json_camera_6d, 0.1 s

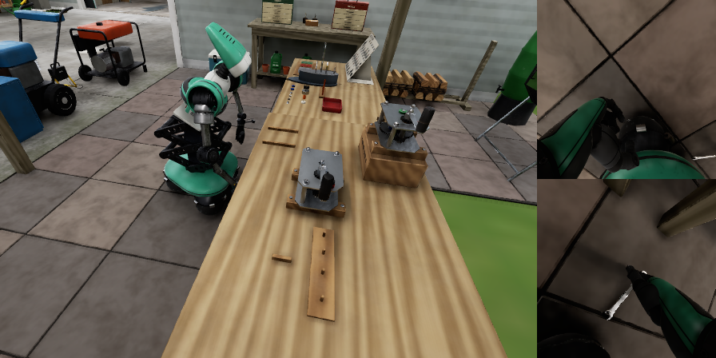R -253 214 1888, -65 51 57, 69 70 16, 27, tips 55 104 74, 26 140 102, 5 152 104, -17 145 97, -40 123 85. L -238 -302 2252, -18 90 -39, -4 -40 -91, 21, tips 17 -22 107, 17 -72 108, 6 -44 74, -10 -40 66, -22 -39 59. Base. Camera 1447, 5 -78 -62
{"right": {"position": [-0.253, 0.214, 1.888], "rotation": [0.317, -0.497, 0.808, 0.694, 0.702, 0.159], "gripper": 0.027, "thumb": [0.055, 0.104, 0.074], "index": [0.026, 0.140, 0.102], "middle": [0.005, 0.152, 0.104], "ring": [-0.017, 0.145, 0.097], "little": [-0.040, 0.123, 0.085]}, "left": {"position": [-0.238, -0.302, 2.252], "rotation": [0.982, 0.151, -0.109, -0.040, -0.404, -0.914], "gripper": 0.021, "thumb": [0.017, -0.022, 0.107], "index": [0.017, -0.072, 0.108], "middle": [0.006, -0.044, 0.074], "ring": [-0.010, -0.040, 0.066], "little": [-0.022, -0.039, 0.059]}, "base": [0.000, 0.000, 0.000]}

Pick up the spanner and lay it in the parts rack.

{"right": {"position": [-0.217, 0.215, 1.874], "rotation": [0.338, -0.498, 0.798, 0.815, 0.580, 0.017], "gripper": 0.025, "thumb": [0.055, 0.104, 0.074], "index": [0.026, 0.141, 0.099], "middle": [0.005, 0.153, 0.101], "ring": [-0.017, 0.145, 0.097], "little": [-0.040, 0.123, 0.085]}, "left": {"position": [-0.238, -0.302, 2.252], "rotation": [0.982, 0.151, -0.109, -0.040, -0.404, -0.914], "gripper": 0.021, "thumb": [0.017, -0.022, 0.107], "index": [0.016, -0.072, 0.108], "middle": [0.006, -0.044, 0.074], "ring": [-0.010, -0.040, 0.066], "little": [-0.021, -0.039, 0.059]}, "base": [0.000, 0.000, 0.000]}
